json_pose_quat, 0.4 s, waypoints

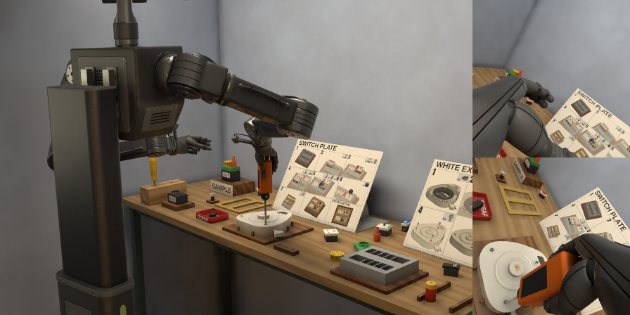R 530 -77 224, -2 0 -100, 92 39 -2, 35, tips -1 19 103, 18 65 107, 7 68 106, -11 67 102, -23 66 92. L 482 118 311, 68 -69 -25, -72 -69 -7, 70, tips 12 2 104, 20 -81 105, 5 -81 105, -8 -34 55, -18 -33 50. Base. Camera -1007 -1252 669, 75 63 -20, 64 -77 -3
{"right": {"position": [0.530, -0.077, 0.224], "rotation": [0.008, -0.554, -0.833, 0.006], "gripper": 0.035, "thumb": [-0.001, 0.019, 0.103], "index": [0.018, 0.065, 0.107], "middle": [0.007, 0.068, 0.106], "ring": [-0.011, 0.067, 0.102], "little": [-0.023, 0.066, 0.092]}, "left": {"position": [0.482, 0.118, 0.311], "rotation": [0.214, 0.719, -0.330, 0.574], "gripper": 0.070, "thumb": [0.012, 0.002, 0.104], "index": [0.020, -0.081, 0.105], "middle": [0.005, -0.081, 0.105], "ring": [-0.008, -0.034, 0.055], "little": [-0.018, -0.033, 0.050]}, "base": [0.000, 0.000, 0.000]}

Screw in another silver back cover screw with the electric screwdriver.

{"right": {"position": [0.530, -0.079, 0.221], "rotation": [0.010, -0.560, -0.828, 0.008], "gripper": 0.021, "thumb": [0.024, 0.051, 0.092], "index": [0.017, 0.064, 0.107], "middle": [0.003, 0.047, 0.099], "ring": [-0.010, 0.062, 0.101]}, "left": {"gripper": 0.071}}
